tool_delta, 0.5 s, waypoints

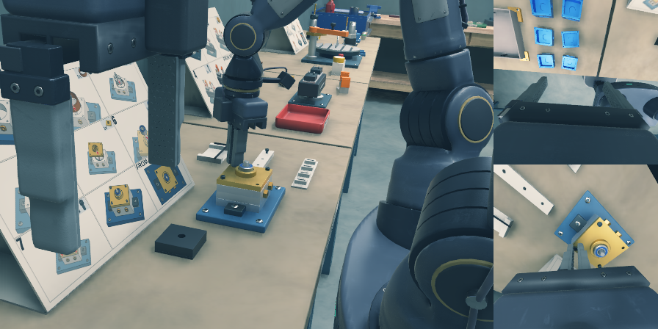R 1 326 860, -3 100 2, 50 3 -86, 7. L -65 119 267, 0 100 0, 28 0 96, 110. Base. Camera 402, 2 36 93, 100 -7 0

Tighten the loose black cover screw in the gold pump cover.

R499498500502501543515 L500500500 B500500500
